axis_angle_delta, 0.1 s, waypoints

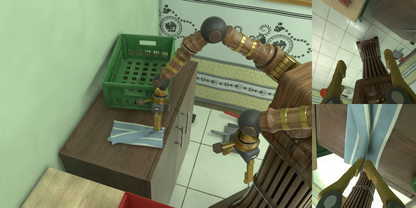R 509 -382 46, 23 29 -93, -59 -72 -37, 2. L 414 14 232, 0 0 -100, 0 -100 0, 100. Camera 860 368 1048, -29 -63 -72, -90 43 -1

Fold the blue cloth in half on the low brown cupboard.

right position: -0.2 -0.1 -0.5; rotation: -0.47 0.43 0.77 1.3; gripper: 0.5
left position: 0.0 0.0 0.0; rotation: -0.53 -0.85 -0.07 0.1
